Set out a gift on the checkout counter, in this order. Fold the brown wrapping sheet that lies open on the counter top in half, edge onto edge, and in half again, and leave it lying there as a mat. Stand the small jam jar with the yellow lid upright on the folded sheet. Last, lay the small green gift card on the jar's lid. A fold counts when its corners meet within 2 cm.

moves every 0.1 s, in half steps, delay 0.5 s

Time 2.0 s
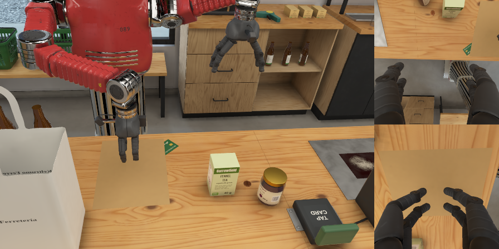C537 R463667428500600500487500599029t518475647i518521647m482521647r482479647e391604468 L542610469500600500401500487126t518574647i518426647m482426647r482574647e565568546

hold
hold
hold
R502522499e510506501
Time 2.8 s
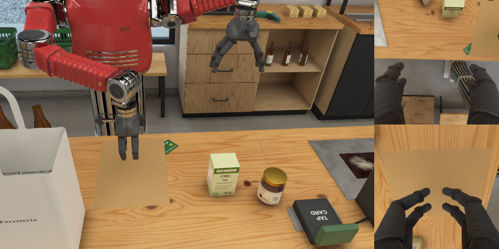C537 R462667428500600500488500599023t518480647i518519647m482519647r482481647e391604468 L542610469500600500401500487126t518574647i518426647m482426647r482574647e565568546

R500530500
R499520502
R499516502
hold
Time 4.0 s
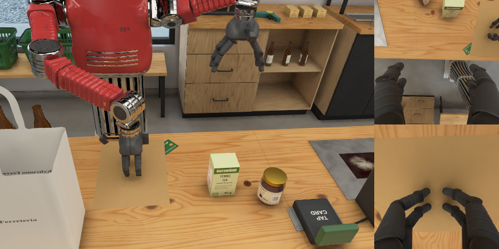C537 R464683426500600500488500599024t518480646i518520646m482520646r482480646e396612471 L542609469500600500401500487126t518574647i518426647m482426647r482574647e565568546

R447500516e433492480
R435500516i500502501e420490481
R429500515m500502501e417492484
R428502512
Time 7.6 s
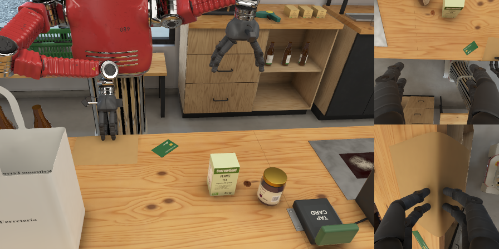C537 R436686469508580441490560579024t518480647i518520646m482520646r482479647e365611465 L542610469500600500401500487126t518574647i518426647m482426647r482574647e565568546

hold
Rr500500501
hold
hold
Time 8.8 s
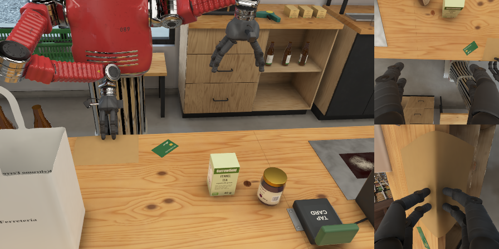C537 R436687470509571430491571570021t518482647i518519647m482519647r482482647e370613466 L542610469500600500401500487126t518574647i518426647m482426647r482574647e565568546

R499498502i500493499m500492499r500508499
Ri500493499m500492498r500504498
R500498500i500493499m500491499r500504498
R500496500i500493499
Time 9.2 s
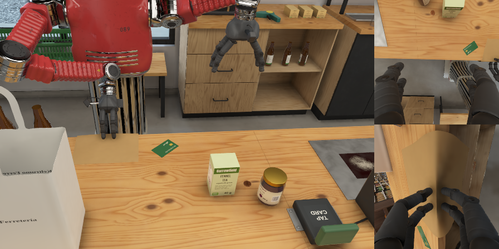C537 R436686470509571430491571570014t518486648i518516648m482516648r482485648e370613466 L542609469500600500401500487126t518574647i518426647m482426647r482574647e565568546

R500496500i500492499m500497499
Ri500492499r500503499
R500496500i500496498m500495498
R500494500t500504498i500491496m500490496r500508497
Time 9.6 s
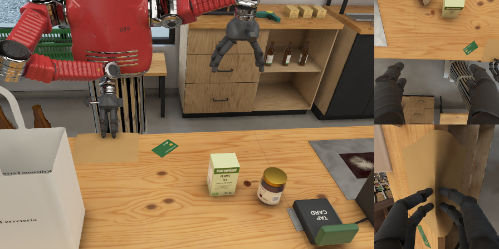C537 R436686471509571430491571570011t518486647i518512648m482512648r482486648e370613466 L542609469500600500401500487126t518574647i518426647m482426647r482574647e565568546

Rt500506498i500488494m500487495r500510496
R500494500
Ri500491496
R501496498t500503499i500491496m500489496r500508497
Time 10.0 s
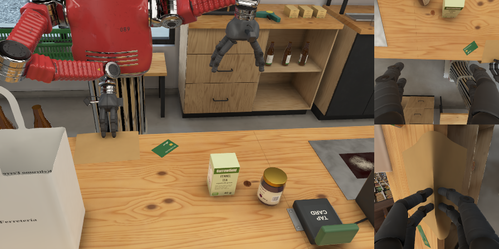C537 R436685471509571430491570570008t518486647i518510648m482510647r482487647e371613466 L542609469500600500401500487126t518574647i518426647m482426647r482574647e565568546

Rt500504498i500489495m500488495r500510496
Rt500505498i500488495m500487494r500511496
Rt500506498i500487494m500486493r500512495
hold
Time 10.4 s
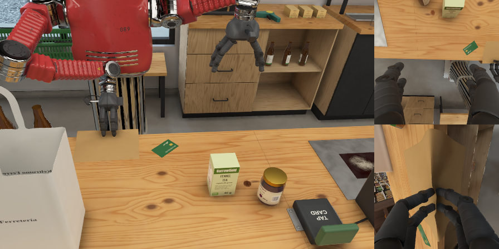C537 R436685472509571430491570570000t518490645i518506646m482506646r482491646e371613466 L542609469500600500401500487126t518574647i518426647m482426647r482574647e565568546

hold
Rm500485493r500513495
R501494498
R501474498500500500500
R499446496502500501500
R500418494504500501500
R500402492506500500500
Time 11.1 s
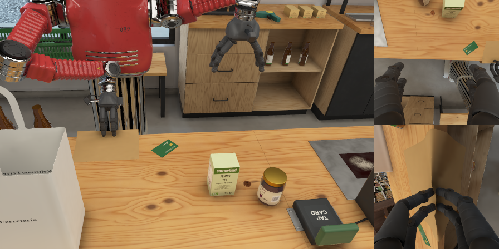C537 R436685472509571430491570570000t519490645i518506646m482506647r482491646e371613466 L542609469500600500401500487126t518574647i518426647m482426647r482574647e565568546

R501392488506500500500
R502390486506500502500
R503396482504500501500t500507497
R503402474
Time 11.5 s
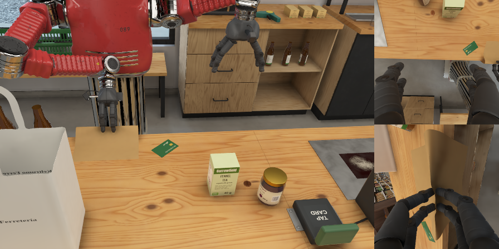C537 R436675471509572431491569572000t519490645i518506646m482506647r482491646e368607465 L542610469500600500401500487126t518574647i518426647m482426647r482574647e565568546

R506424458498500499500
R508450438494500500500
R510476417488500499500
R511496405482500497500
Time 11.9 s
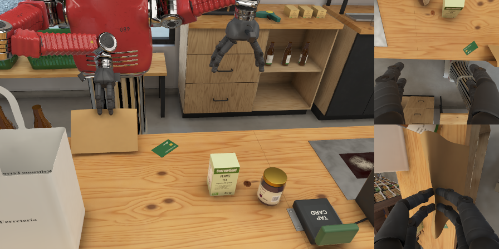C537 R436653468508575435490566574000t519490645i518506646m482506647r482491646e362592465 L542610469500600500401500487126t518574647i518426647m482426647r482574647e565568546

R508516423480500496500
R507532448480500498500
R501554488482500499500
R499574525484500497500
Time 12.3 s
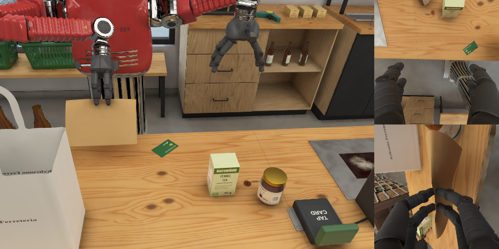C537 R438642455509572432491569572000t519490645i518506646m482506647r482491646e357586467 L542610469500600500401500487126t518574647i518426647m482426647r482574647e565568546

R494586548488500497500
R492588554492500498500e535560496
R494582548498500499500e532556499
R497576539502500501500e525548499
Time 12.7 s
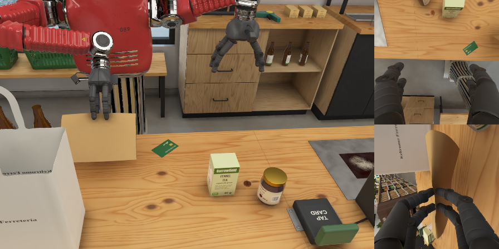C537 R439648443509563423492578562000t519490645i518506646m482506647r482491646e358591466 L542610469500600500401500487126t518574647i518426647m482426647r482574647e565568546

R496562528506500502500e515540500
R496544520508500502500
R497524512
hold
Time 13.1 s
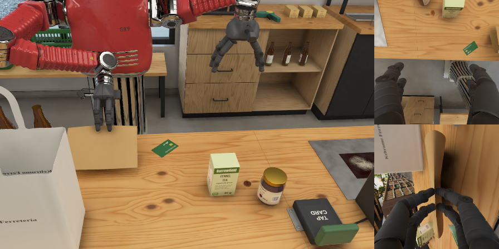C537 R438667453511558419493582557000t519490645i518505646m482506647r482491646e364604465 L542609469500600500401500487126t518574647i518426647m482426647r482574647e565568546

hold
hold
hold
R500502500512500501500t500506498i500488495m500486494r500512495
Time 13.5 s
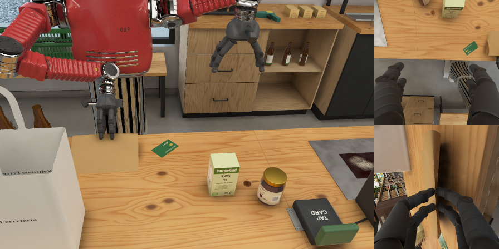C537 R437678457510561421492579561000t519490645i518506646m482506647r482491646e366610465 L542610469500600500401500487126t518574647i518426647m482426647r482574647e565568546

R500506500524500503500t500501499i500497497m500495496r500504497
R501506498534500504500t500494501i500509500m500508499r500494500
R500502500540500506500t500490501i500514500m500514500r500489500
R500498500544500505500t500490501i500515501m500515500r500488501
R500498500546500505500t500495501i500509501m500509501r500492501
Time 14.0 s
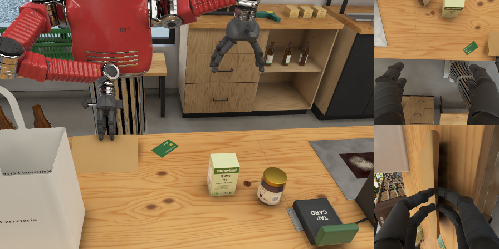C537 R437678457509564423492577563000t519490645i518505646m482506647r482491646e366610465 L542610469500600500401500487126t518574647i518426647m482426647r482574647e565568546

R500498500546500505500r500497500
R500498500548500506500
R501500498544500505500
R501502496543500504500
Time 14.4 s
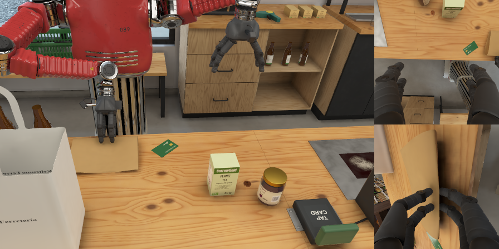C537 R437680458507583444490556582019t518481646i518517646m482517646r482483646e359607465 L542610469500600500401500487126t518574647i518426647m482426647r482574647e565568546

R499504496538500505500m500499500r500500501
R501504496534500504500
R501504498522500502500
R500504500510500501500
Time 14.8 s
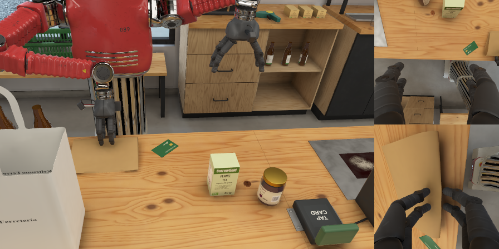C537 R437681458503597475488525596024t518480647i518520647m482521647r482480646e356606465 L542610469500600500401500487126t518574647i518426647m482426647r482574647e565568546

R499502502
hold
hold
hold
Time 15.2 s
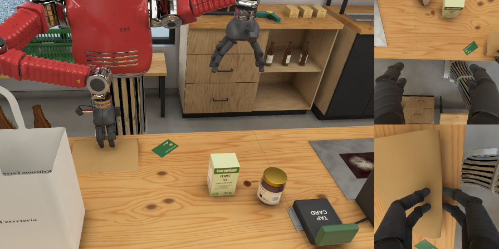C537 R438682458500600499488501599024t519480647i518520647m482520647r482480647e357609466 L542610469500600500401500487126t518574647i518426647m482426647r482574647e565568546

Rt500500499r500500499
hold
hold
hold
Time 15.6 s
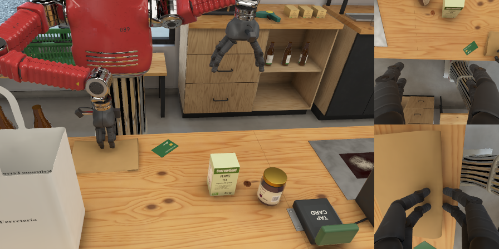C537 R438683458501600500488500599024t519480647i518520647m482520647r482480647e357610466 L542610469500600500401500487126t518574647i518426647m482426647r482574647e565568546

hold
R499482502t500500501m500501500r500500501
R498464499500504500500
R500452494500518500500
R500454487500534500500
R498458479500554500500e504476499
R498466470500572500500e504478499
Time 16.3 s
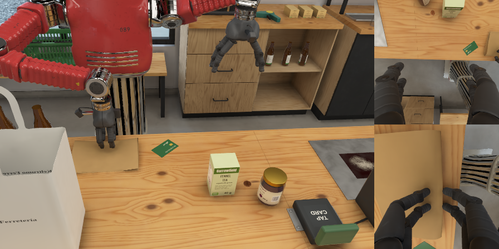C537 R437683458500600500488500599024t519480646i518520647m482520647r482480646e357609465 L542610469500600500401500487126t518574647i518426647m482426647r482574647e565568546

R499472468500580500500e504484499
R499474468500584500500
R500478473500582500500
R499486475500584500500
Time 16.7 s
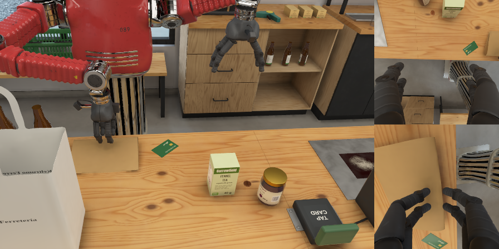C537 R437674456500600500505500600024t519480647i518520647m482520647r482480647e356604465 L542609469500600500401500487126t518574647i518426647m482426647r482574647e565568546

R500492477499584502500
R502496480499582502500e511494499
R503498484500572500500
R501496488498558499500
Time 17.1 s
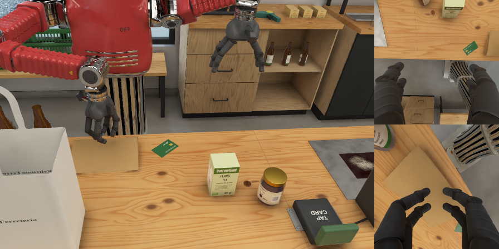C537 R437668449500600500560500580024t519480647i518520647m482520647r482480647e357602465 L542610469500600500401500487126t518574647i518426647m482426647r482574647e565568546

R502496494498532499500
R501496498500512500500
hold
R499498502
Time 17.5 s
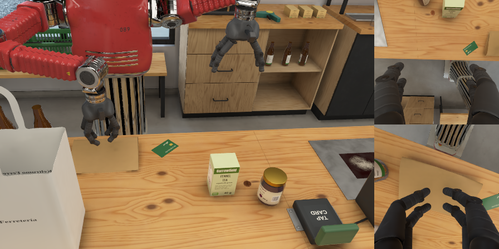C537 R437667444500600500595500532024t519480647i518520647m482520647r482480647e359601465 L542610469500600500401500487126t518574647i518426647m482426647r482574647e565568546

R498502501
R494526500
R489552501500502500500
R489562501
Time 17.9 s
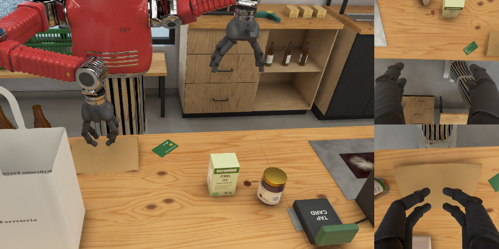C537 R438667442500600500599500512024t519480647i518520647m482520647r482480647e359602465 L542610469500600500401500487126t518574647i518426647m482426647r482574647e565568546

R492558500
R496542501498502499500e502516501
R497526503498498499500
R499510510500482500500
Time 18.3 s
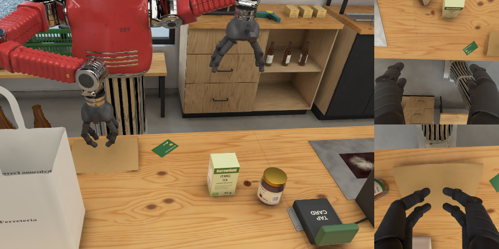C537 R437671442500600500599500512024t519480647i518520647m482520647r482480647e358605465 L542610469500600500401500487126t518574647i518426647m482426647r482574647e565568546

R500504523500464500500
R501504534500446500500
R498504541500436500500m500499500
R498504543502432501500
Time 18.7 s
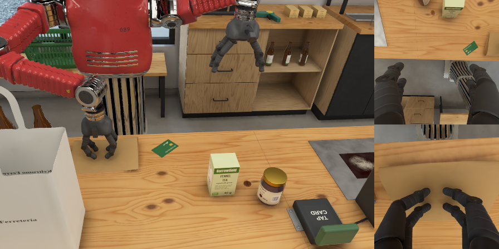C537 R435682442500600500599500511024t519480647i518520647m482520647r482480647e358609465 L542609469500600500401500487126t518574647i518426647m482426647r482574647e565568546

R498504543502430501500t500500499e494496500
R500504544500428500500
R499504546500428500500
R497504545502430501500r500501499
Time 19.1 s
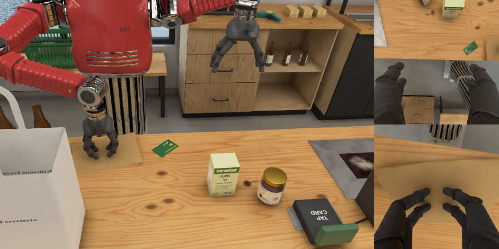C537 R436683446500600499592500539024t519480647i518520647m482520647r482480647e357609466 L542610469500600500401500487126t518574647i518426647m482426647r482574647e565568546

R497504545502430501500m500501500
R500504544502430501500t500500501r500502500
R500502544502432501500i500500501m500499500e500494500
R499502539502440501500t500503499i500495499m500494499r500507498
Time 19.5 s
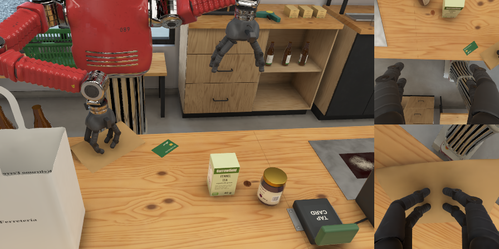C537 R436683454500600499566501575023t518480646i518520646m482520646r482479647e356608466 L542610469500600500401500487126t518574647i518426647m482426647r482574647e565568546

R499504531502452501500t500507498i500489497m500489497r500512497
R499502518499470502500t500505499i500492498m500492498r500508498
Rt500502500i500497500m500497500r500503500
Rt500500501
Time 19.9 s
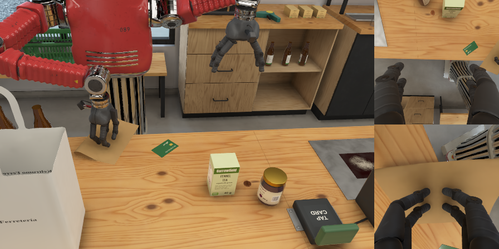C537 R435683463501600499516500599023t518480646i518519646m482519646r482478646e355607466 L542610469500600500401500487126t518574647i518426647m482426647r482574647e565568546

Rr500499501
Ri500502501m500502501r500498501
hold
hold
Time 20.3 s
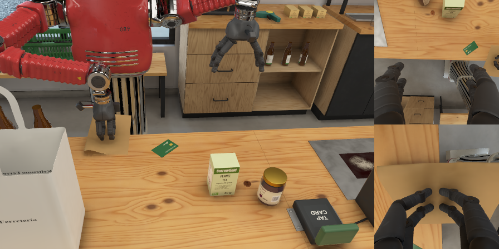C537 R435683468500600499488501599009t519485645i518511644m482511644r482488644e355607466 L542610469500600500401500487126t518574647i518426647m482426647r482574647e565568546

hold
Rt500499501
Rr500498501
R499504504490498497500
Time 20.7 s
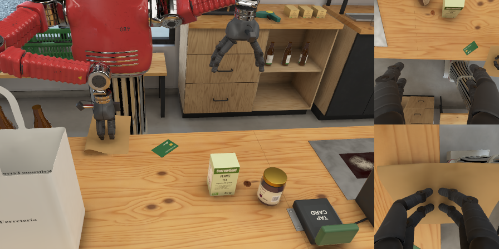C537 R435683468500600499488501599010t519485646i518512645m482511645r482487645e355607466 L542610469500600500401500487126t518574647i518426647m482426647r482574647e565568546

R500506508478498496500
R499508510470498495500
R500510508466498496500
R498512508462500495500
R498512506460500494500m500501501
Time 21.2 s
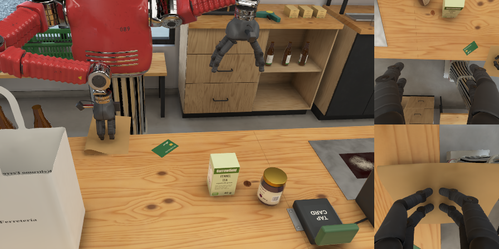C537 R435683468500600497487503599011t519486646i518512646m482512645r482486645e355607466 L542610469500600500401500487126t518574647i518426647m482426647r482574647e565568546

R499514504460500494500
R499514502460500494500
R499514502462500495500
R500516500462500495500
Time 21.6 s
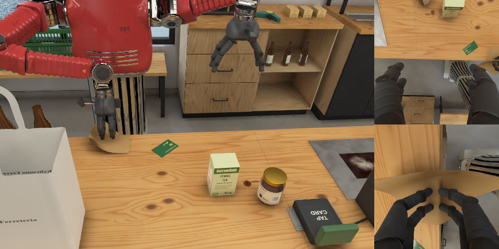C537 R435684469504596473487527595010t519485646i518511644m482512645r482485646e356606465 L542609469500600500401500487126t518574647i518426647m482426647r482574647e565568546

R499514498464500494500
R500512494468500495500
R500510492480500496500
hold
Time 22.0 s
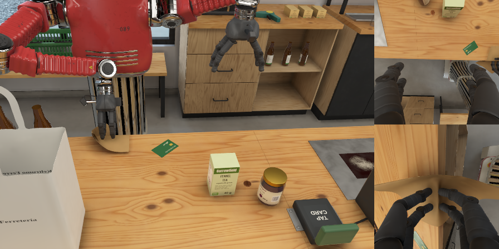C537 R435685470507584447488554584010t519484647i518510643m482513646r482484646e362608465 L542609469500600500401500487126t518574647i518426647m482426647r482574647e565568546

Ri500506505
R501506488498500499500
hold
hold
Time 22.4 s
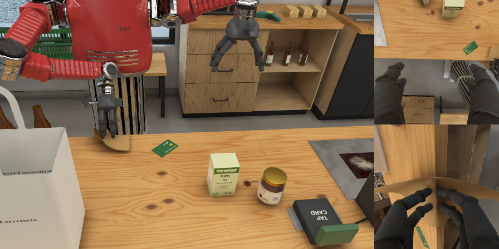C537 R435686471510572431490570571008t519483647i518507641m482513646r482483647e369613465 L542609469500600500401500487126t518574647i518426647m482426647r482574647e565568546

R502502486512500501500
R502500486524502503500
R501498484532502503500e461474497
R500498485537500502500e461472499
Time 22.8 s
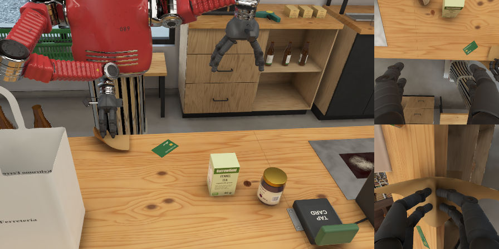C537 R435686471509571430490571570008t519483647i518507641m482513646r482483647e369613466 L542609469500600500401500487126t518574647i518426647m482426647r482574647e565568546

R500498485539500503500e460480501
R500496487540500506500
R501496488540500506500
R501496490540500506500
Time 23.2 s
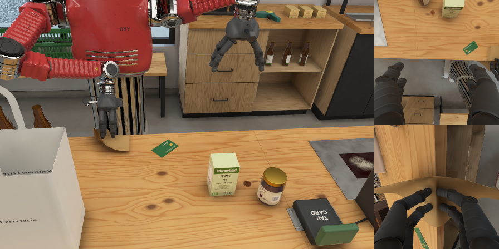C537 R435686470507580441489559580008t519484647i518508643m482513646r482484646e365610465 L542609469500600500401500487126t518574647i518426647m482426647r482574647e565568546

R501496490539500503500
R501496490538500505500
R500496492536500504500
R500496492530500505500r500499501
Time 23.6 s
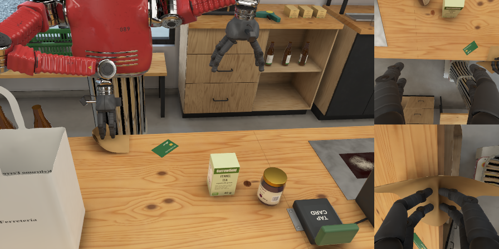C537 R435684469504594465488535593012t519485646i518513646m482514647r482486645e358605465 L542609469500600500401500487126t518574647i518426647m482426647r482574647e565568546

R502498480520500502500
R504500466t500499501
R504500451
R505502439
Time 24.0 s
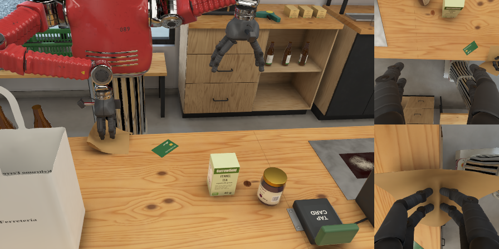C537 R435683468501600491487509599012t519486646i518514647m482514647r482486645e355605465 L542609469500600500401500487126t518574647i518426647m482426647r482574647e565568546

R507506433
R505506447t500497500i500493498m500495498r500497501
R496490472t500495500i500500499m500503499r500494501
R488476490t500494500i500501499m500505499
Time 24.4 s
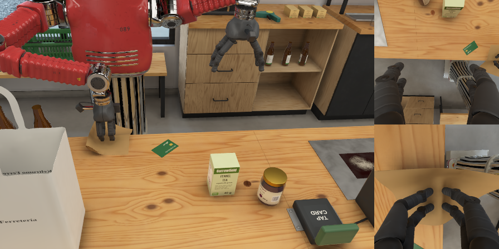C537 R436682464500600501487499599023t519486647i518524649m482524649r482486646e356606465 L542609469500600500401500487126t518574647i518426647m482426647r482574647e565568546

R486466498t500497500i500502499m500504500
R487466500i500502500e489476501
R492478500
R498490501
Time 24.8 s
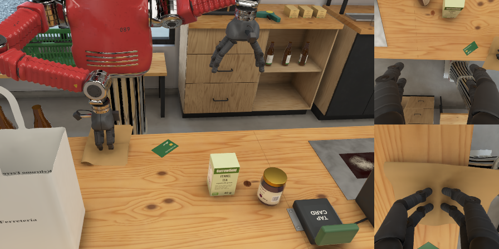C537 R437682453500600501487499599019t519483647i518518647m482516646r482484647e357607465 L542610469500600500401500487126t518574647i518426647m482426647r482574647e565568546

hold
hold
R486512511500502500500
R473526519500504500500
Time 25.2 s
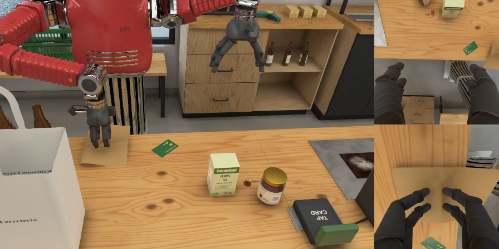C537 R434676453500600500487500599024t519479647i518520646m482520646r482480647e354603466 L542609469500600500401500487126t518574647i518426647m482426647r482574647e565568546

R478532519500504500500
R490526514
R495514526
R493504544500498500500
